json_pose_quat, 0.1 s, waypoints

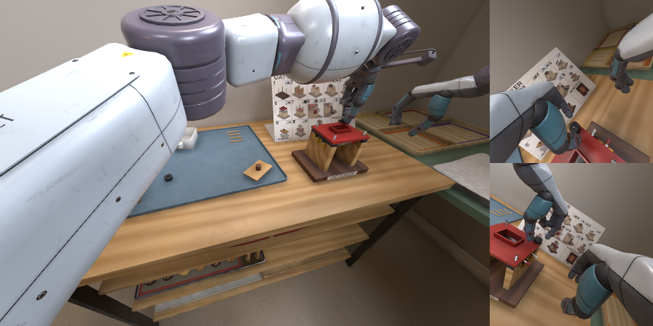R 704 -590 166, 11 5 -99, 99 11 11, 45, tips 22 25 153, 29 90 155, 6 91 154. L 783 -432 178, 0 0 -100, -93 38 0, 23, tips 21 -28 153, 22 -88 155, 9 -54 93. Camera 262 -9 405, 78 -8 -62, -11 -99 0
{"right": {"position": [0.704, -0.590, 0.166], "rotation": [0.024, 0.665, 0.745, 0.053], "gripper": 0.045, "thumb": [0.022, 0.025, 0.153], "index": [0.029, 0.090, 0.155], "middle": [0.006, 0.091, 0.154]}, "left": {"position": [0.783, -0.432, 0.178], "rotation": [0.003, -0.558, 0.830, 0.000], "gripper": 0.023, "thumb": [0.021, -0.028, 0.153], "index": [0.022, -0.088, 0.155], "middle": [0.009, -0.054, 0.093]}}

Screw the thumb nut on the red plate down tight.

{"right": {"thumb": [0.022, 0.024, 0.153]}, "left": {"position": [0.783, -0.432, 0.175], "rotation": [0.002, -0.555, 0.832, -0.002], "gripper": 0.022, "thumb": [0.022, -0.028, 0.154], "index": [0.023, -0.087, 0.155], "middle": [0.009, -0.054, 0.092]}}
